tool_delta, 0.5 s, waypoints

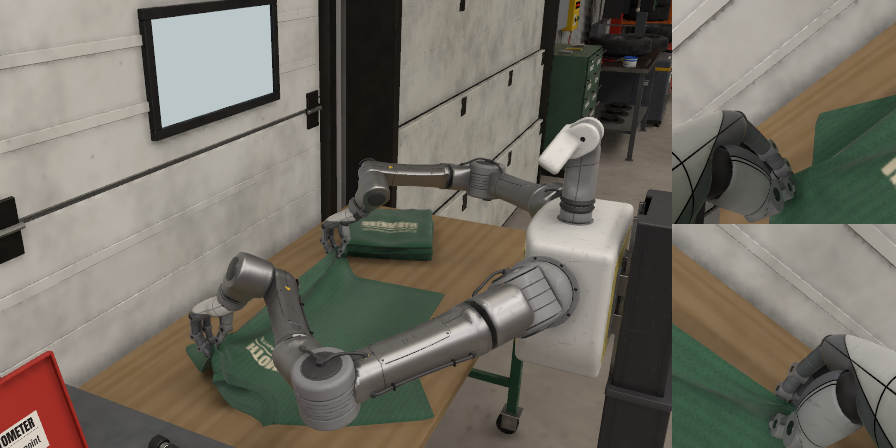R -4 811 1807, 0 100 0, -89 0 46, 2, tips 18 44 132, 25 62 135, 7 63 134, -11 59 131. L -264 801 1298, 0 100 0, 88 0 -47, 0, tips 20 -56 130, 23 -66 137, 5 -59 135, -11 -54 132. Base. Camera 1697, 0 37 93, 100 1 0

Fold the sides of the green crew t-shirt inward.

R500498497501500500498t500508497i499493498m499497499r500500500 L500500500500500500500t502476485i498527488m500510495r500500500 B500500500
